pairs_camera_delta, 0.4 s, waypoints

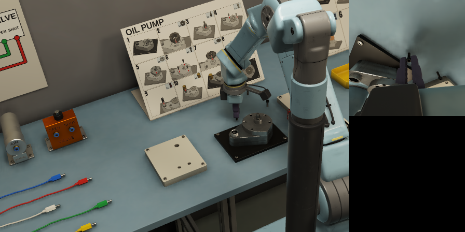R 188 -9 1501, 12 78 61, 18 -63 76, 8. Camera 972, -12 -78 -61

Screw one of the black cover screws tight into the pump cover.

position x=-6 y=-70 z=-62 rotation rx=+0.1 ry=-0.4 rz=-0.2 grip=-8
